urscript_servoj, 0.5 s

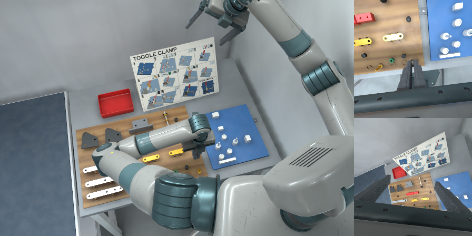R joints 84 -10 -49 69 62 -97 72, 683 221 557, 23 43 -87, -2 -89 -45, 128. L joints 31 42 -59 127 49 -102 91, 404 207 123, -1 0 -100, 38 -92 0, 6. Torso joints 928. Camera -100 211 1292, 50 8 -86, 13 -99 -1
servoj([1.4718, -0.1683, -0.8543, 1.2109, 1.0871, -1.6908, 1.2579]) # right
rq_move(0) # right
servoj([0.5344, 0.7358, -1.0249, 2.2193, 0.8525, -1.7782, 1.5852]) # left
rq_move(242) # left
set_torso([0.928])

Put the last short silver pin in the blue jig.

servoj([1.4736, -0.1707, -0.8543, 1.2097, 1.0872, -1.6914, 1.2595]) # right
servoj([0.7086, 0.4774, -1.2122, 1.9869, 0.8397, -1.7540, 1.6861]) # left
rq_move(254) # left
